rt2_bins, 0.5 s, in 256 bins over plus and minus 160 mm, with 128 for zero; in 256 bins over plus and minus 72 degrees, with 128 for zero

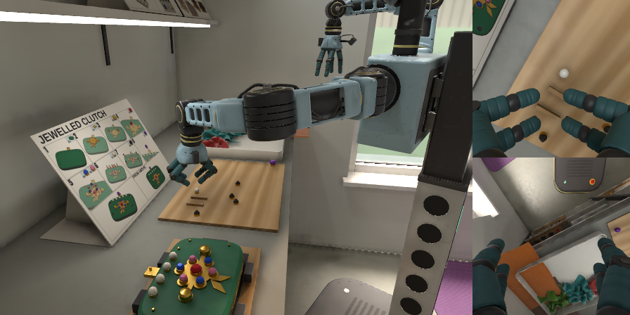R 365 -248 327, 0 0 -100, 0 100 0, 112, tips 19 -66 131, 19 66 131, -19 66 131, -19 -66 131. L 468 408 60, 12 -7 -99, -49 -87 0, 23, tips 19 20 109, 19 -19 109, -19 -20 109, -19 20 109. Base. Camera -167 1001 476, 58 -73 -36, -78 -62 0

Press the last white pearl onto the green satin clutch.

0 128 128 128 128 128 128 0 128 128 128 128 128 128 128 128 128 128 128 128 143 107 105 129 128 126 202 128 128 128 128 128 128 128 128 128 128 128 128 128 128 128
